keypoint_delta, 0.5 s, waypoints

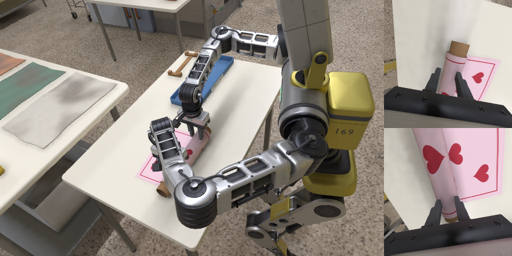R -82 788 732, 1 100 1, -86 0 51, 30. L -159 769 556, 0 100 0, -86 0 50, 35. Base. Camera 1668, -9 71 70, 99 13 0

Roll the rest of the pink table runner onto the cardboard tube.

R474496517496500500504500496 L500506500504500498496500502 B499500500
